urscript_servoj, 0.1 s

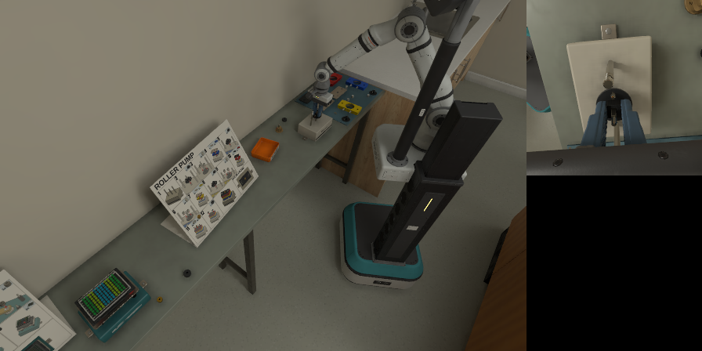R joints -77 30 107 -1 43 109, 180 501 984, 1 0 -100, 53 85 0, 16. Torso joints 556. Base. Camera -1086 602 1947, 65 9 -75, 13 -99 0
servoj([-1.3382, 0.5290, 1.8624, -0.0113, 0.7480, 1.9093])
rq_move(218)
set_torso([0.556])
set_base([0.000, 0.000, 0.0000])

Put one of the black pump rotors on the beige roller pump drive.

servoj([-1.3373, 0.5613, 1.8760, -0.0117, 0.7003, 1.9091])
rq_move(240)
set_base([0.000, 0.000, -0.0002])
